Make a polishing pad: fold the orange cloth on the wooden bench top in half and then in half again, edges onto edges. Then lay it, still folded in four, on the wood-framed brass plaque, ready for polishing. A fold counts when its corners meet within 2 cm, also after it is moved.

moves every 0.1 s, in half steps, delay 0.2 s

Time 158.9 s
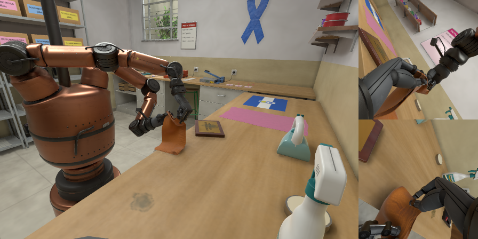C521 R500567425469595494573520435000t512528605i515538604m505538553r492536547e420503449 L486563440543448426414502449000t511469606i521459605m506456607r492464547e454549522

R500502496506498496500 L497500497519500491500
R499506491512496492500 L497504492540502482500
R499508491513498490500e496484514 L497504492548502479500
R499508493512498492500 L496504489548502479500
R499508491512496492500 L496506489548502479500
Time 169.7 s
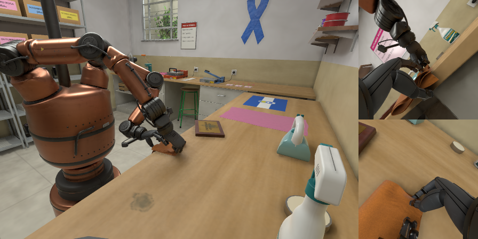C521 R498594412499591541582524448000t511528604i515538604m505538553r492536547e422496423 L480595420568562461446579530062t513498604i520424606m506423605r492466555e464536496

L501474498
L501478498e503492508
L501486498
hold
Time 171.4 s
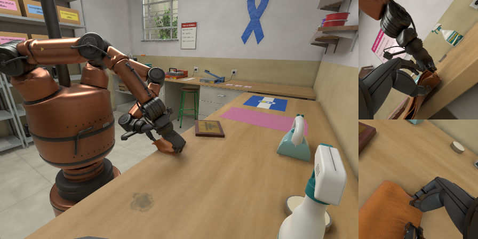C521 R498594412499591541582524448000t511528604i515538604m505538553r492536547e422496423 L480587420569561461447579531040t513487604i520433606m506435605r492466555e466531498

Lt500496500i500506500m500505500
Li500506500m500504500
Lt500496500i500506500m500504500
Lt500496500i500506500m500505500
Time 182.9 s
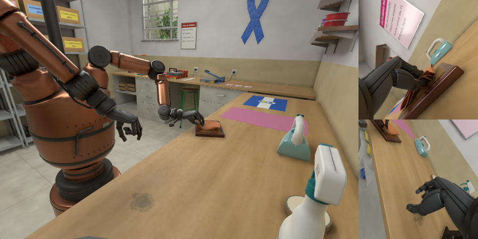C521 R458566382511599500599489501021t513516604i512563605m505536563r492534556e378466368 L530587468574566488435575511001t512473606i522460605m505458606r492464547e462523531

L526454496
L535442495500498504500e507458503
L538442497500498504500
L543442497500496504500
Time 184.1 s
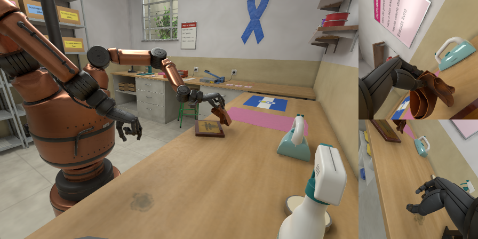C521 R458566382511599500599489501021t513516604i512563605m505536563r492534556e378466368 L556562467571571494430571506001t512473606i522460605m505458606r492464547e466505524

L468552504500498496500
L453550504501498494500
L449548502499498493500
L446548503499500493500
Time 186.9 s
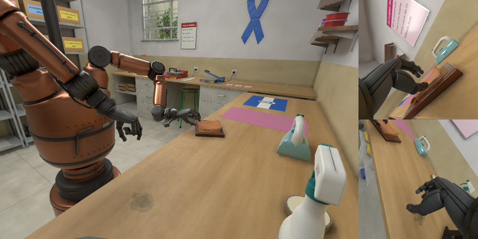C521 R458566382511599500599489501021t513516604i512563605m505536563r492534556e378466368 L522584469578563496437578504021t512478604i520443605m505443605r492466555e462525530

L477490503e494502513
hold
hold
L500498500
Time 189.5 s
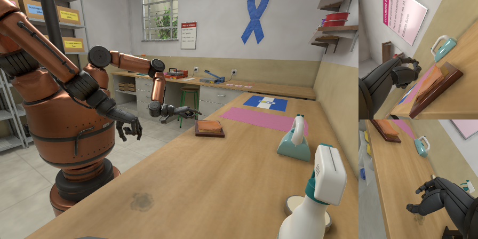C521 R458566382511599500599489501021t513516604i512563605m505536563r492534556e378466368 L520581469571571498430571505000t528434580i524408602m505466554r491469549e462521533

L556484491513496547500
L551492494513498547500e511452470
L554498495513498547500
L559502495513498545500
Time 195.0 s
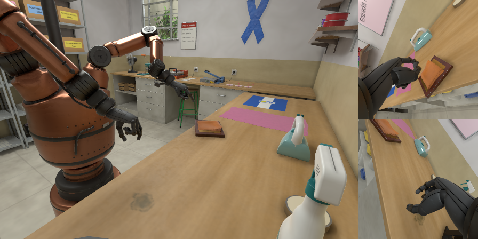C521 R458566382511599500599489501021t513516604i512563605m505536563r492534556e378466368 L504557471522598503404521519000t528434579i524408602m505466554r491469549e454475538

hold
hold
hold
hold
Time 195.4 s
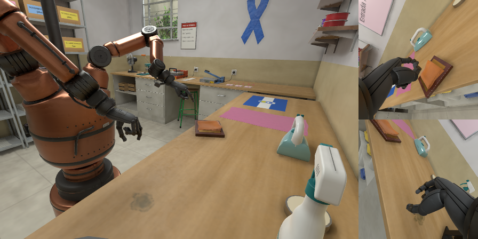C521 R458566382511599500599489501021t513516604i512563605m505536563r492534556e378466368 L505557471522598503404521519000t528434579i524408602m505466554r491469549e454475538

hold
hold
hold
hold
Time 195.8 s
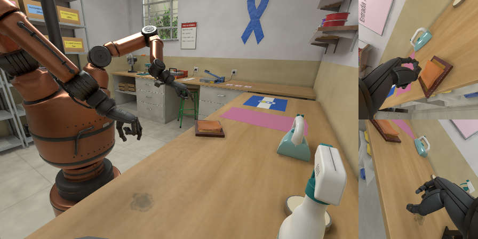C521 R458566382511599500599489501021t513516604i512563605m505536563r492534556e378466368 L505557471522598503404521519000t528434579i524408602m505466554r491469549e454475538

done
